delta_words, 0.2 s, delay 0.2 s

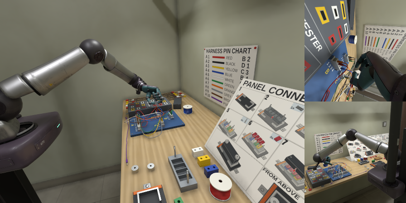R -11 309 771, 14 62 -77, 98 1 19, 5, tips 18 32 106, 18 61 108, 7 44 74, -10 41 66, -21 39 60. Base. Camera 405, -4 35 94, 99 12 0

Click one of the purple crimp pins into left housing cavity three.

R left 15 up 31 near 31 tipnear 8 ccw 9 tipleft 14 open 1t500500500i499500500m500500500l500500500
